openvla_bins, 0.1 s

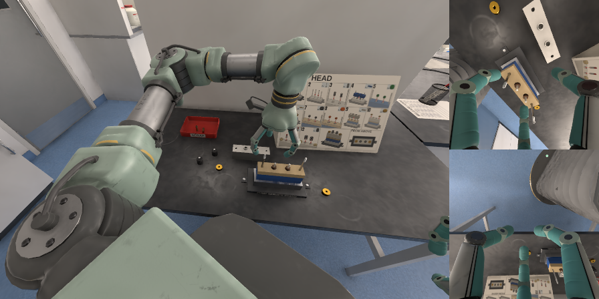R 344 180 242, 0 70 72, -80 -43 42, 41, tips 0 -29 146, 24 14 146, -24 14 146. L 144 -12 506, 1 69 72, 12 -72 69, 92, tips 0 59 147, 45 -26 147, -45 -26 147. Base. Head 37 46. Camera 1332, 0 -69 -72

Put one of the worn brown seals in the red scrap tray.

128 128 128 128 128 128 73 128 128 128 128 128 128 128 128 128 130 140 136 128 128 128 133 128 126 128 126 129 125 130 129 125 128 128 128 128 128
